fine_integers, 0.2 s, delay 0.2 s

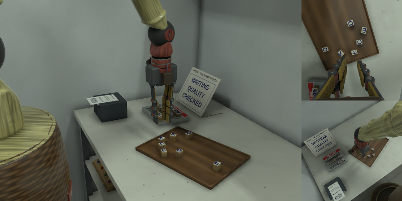R 481 253 99, 1 1 -100, -93 -35 -1, 28. Base. Camera 330 -682 531, 11 92 -37, 99 -13 0
48143,25309,9863,-25748,17769,-31,2824,0,0,0

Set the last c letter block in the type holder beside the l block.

47730,19472,7120,-25929,17606,-49,2824,12,7,0
